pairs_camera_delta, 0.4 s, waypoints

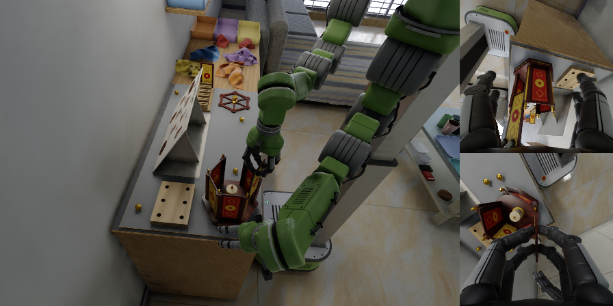R 86 42 723, -6 68 73, 84 42 -33, 0, tips 18 -6 145, 18 7 146, -18 6 146, -18 -6 145. L 48 215 677, -17 22 96, -98 10 -19, 126, tips 18 74 147, 18 -74 147, -18 -74 147, -18 74 147. Base. Camera 1645, 8 -67 -74

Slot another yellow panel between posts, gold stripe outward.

R: position x=-1 y=+7 z=+8 thumb thumb_x=+0 thumb_y=+29 thumb_z=-21 index index_x=+0 index_y=-42 index_z=-34 middle middle_x=+0 middle_y=-41 middle_z=-34 ring ring_x=+0 ring_y=+41 ring_z=-33 | L: position x=+0 y=+0 z=+0 thumb thumb_x=+0 thumb_y=+0 thumb_z=+0 index index_x=+0 index_y=+0 index_z=+0 middle middle_x=+0 middle_y=+0 middle_z=+0 ring ring_x=+0 ring_y=+0 ring_z=+0 | base forward=+0 left=+0 turn_left=+0.0
